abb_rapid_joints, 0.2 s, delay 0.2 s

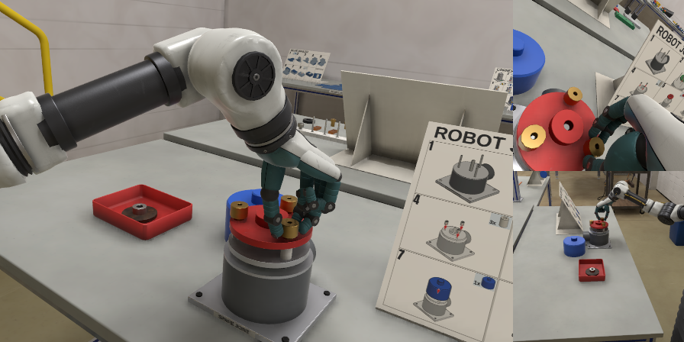R joints 39 57 66 48 -74 -3, 500 -666 151, 0 0 -100, 95 -31 0, 21, tips 15 28 125, 24 64 125, 7 63 125, -10 40 66, -22 39 60. Torso joints 337. Base. Camera 80 -902 387, 77 54 -33, 60 -80 8
MoveAbsJ [39.5,56.5,65.7,47.6,-74.3,-3.4], vmax, fine, tool0;
g_MoveTo 20.8;
Set_thumb [15.3,27.8,124.7];
Set_index [23.6,63.8,125.2];
Set_middle [6.5,63.3,125.2];
Set_ring [-9.8,40.1,66.0];
Set_little [-21.5,39.2,59.5];
Set_torso [336.8];
Set_base [0.0,0.0,0.0];

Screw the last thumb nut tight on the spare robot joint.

MoveAbsJ [39.6,56.5,65.6,47.6,-74.3,-3.5], vmax, fine, tool0;
g_MoveTo 3.7;
Set_thumb [16.1,37.4,122.1];
Set_index [22.6,61.8,124.2];
Set_middle [6.5,60.8,123.5];
Set_ring [-9.8,40.1,60.8];
Set_little [-20.4,39.2,56.1];
